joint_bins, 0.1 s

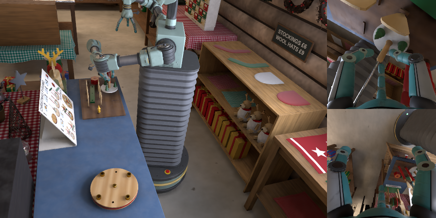R joints 124 77 -98 123 -120 135 88, 334 -390 339, 0 0 -100, 0 100 0, 142, tips 0 -82 147, 71 41 147, -71 41 147. L joints 76 8 -87 82 -131 132 8, 411 15 122, -41 15 -90, 85 -30 -44, 41, tips 0 29 147, 25 -14 147, -25 -14 147. Torso joints 457. Base. Camera 124 1620 1066, -6 -81 -59, -99 0 10

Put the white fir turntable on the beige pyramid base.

128 128 128 128 128 128 128 255 128 128 128 128 128 128 128 128 128 128 128 128 128 128 128 128 75 128 128 128 128 128 128 128 128 128 128 128 128 128
